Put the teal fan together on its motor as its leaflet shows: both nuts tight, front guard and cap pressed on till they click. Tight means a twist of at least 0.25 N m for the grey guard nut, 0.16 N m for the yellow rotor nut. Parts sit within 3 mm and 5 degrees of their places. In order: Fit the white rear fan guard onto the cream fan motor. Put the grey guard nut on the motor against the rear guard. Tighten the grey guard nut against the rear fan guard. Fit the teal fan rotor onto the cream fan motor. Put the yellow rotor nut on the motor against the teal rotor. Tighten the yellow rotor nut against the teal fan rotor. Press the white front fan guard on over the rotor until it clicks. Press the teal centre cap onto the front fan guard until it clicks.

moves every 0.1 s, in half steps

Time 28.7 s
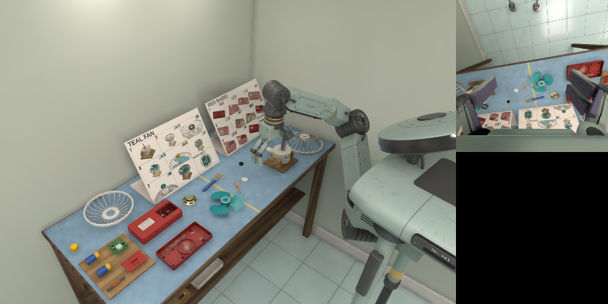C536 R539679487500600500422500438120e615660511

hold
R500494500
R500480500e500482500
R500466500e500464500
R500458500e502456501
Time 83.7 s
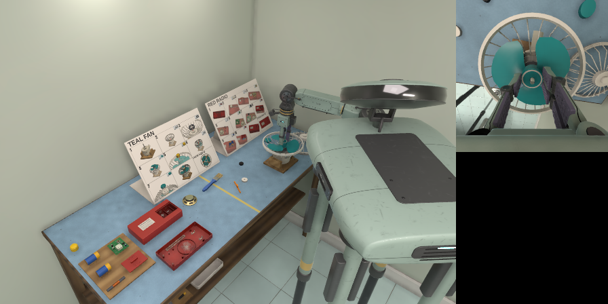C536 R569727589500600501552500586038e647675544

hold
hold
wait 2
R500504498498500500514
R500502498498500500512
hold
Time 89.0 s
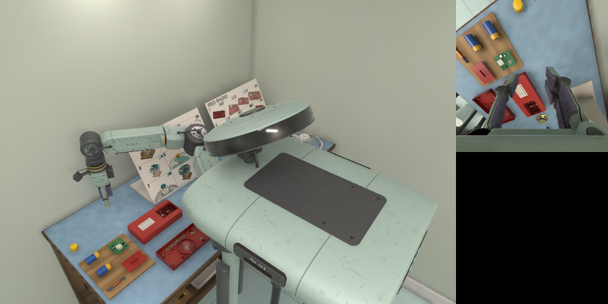C536 R387719478500600500465500594050e473672503

R482506487500488500500
R461514471500474500500
R439522454500462500500
R422526444500452500500
R414528437501446501500
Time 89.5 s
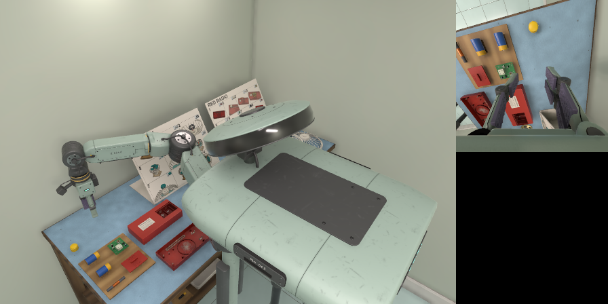C536 R372724467500600499437501578050e459675498

R413532436501442501500
R419546441501442501500
R429562450500446503500
R456570469500456503500
R482566487500468503500
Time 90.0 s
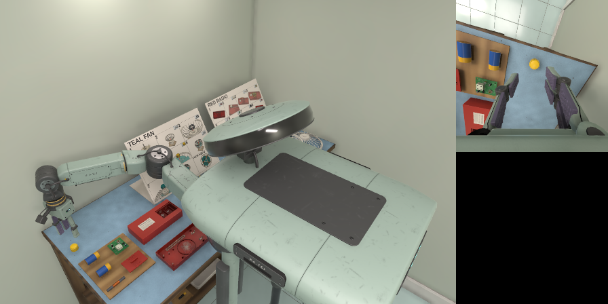C536 R355739454500600500409500541050e439684487

R494544498500484503500
R499524501500494500500
hold
R500502500
hold
hold
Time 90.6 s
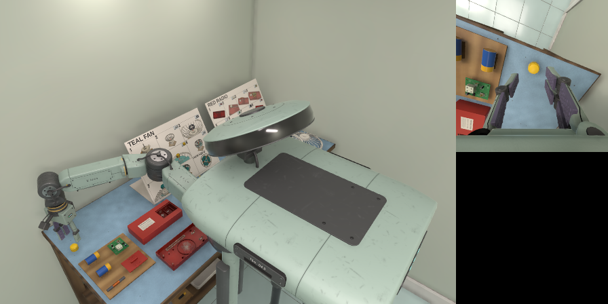C536 R355744454500600500407500536050e439687487

hold
hold
hold
R501500501
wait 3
R494518500
R492538501500500500491
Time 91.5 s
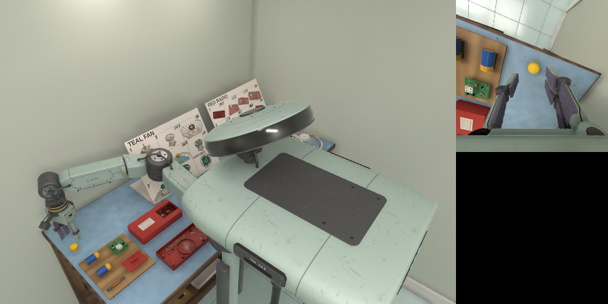C536 R354745454500600500407500536050e439688487

R493552499
R496554499
R499542499
R501530499500500500479
R500518500
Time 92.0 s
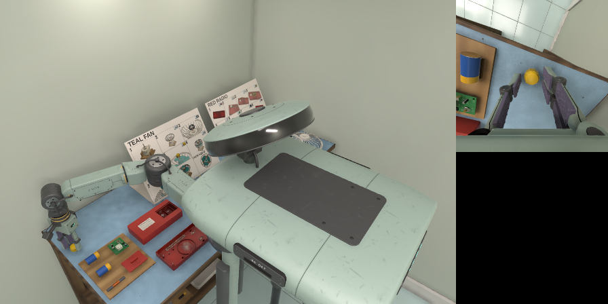C536 R353757454500600500407500536038e438694487

R500508500
hold
hold
hold
R500474500500492500500
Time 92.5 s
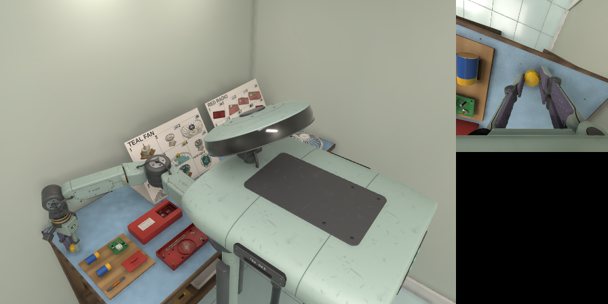C536 R353758454500600500407500536028e438694487

R503442503500478500500
R513408506499452501500
R527392508500430500500
R549390517500420500500
R571406523500418500500
